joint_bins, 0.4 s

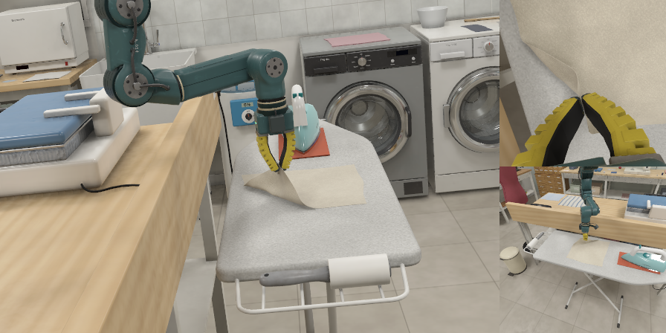R joints -29 -54 36 112 0 -95 108, 165 21 948, 0 0 -100, 98 19 0, 0. Torso joints 487. Base. Camera 210 -1580 1454, -7 95 -30, 99 3 -12

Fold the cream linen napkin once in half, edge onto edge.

146 165 138 100 128 108 163 0 128 128 128 128
